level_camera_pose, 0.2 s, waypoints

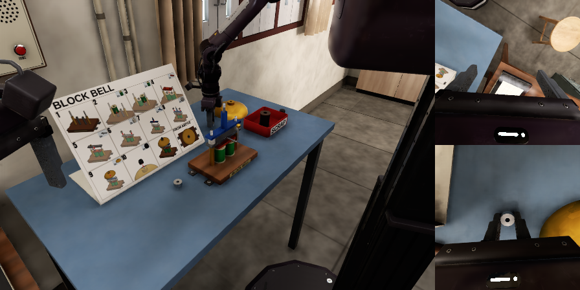R -28 545 983, 0 100 0, 22 0 98, 24. L -219 224 205, 0 100 0, -29 0 -96, 110. Base. Camera 1382, 0 56 83, 100 0 0
R493636496500600500522500598024 L445556301500600500471500404110 B500500500

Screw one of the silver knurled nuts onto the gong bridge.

R493635496500600500522500598016
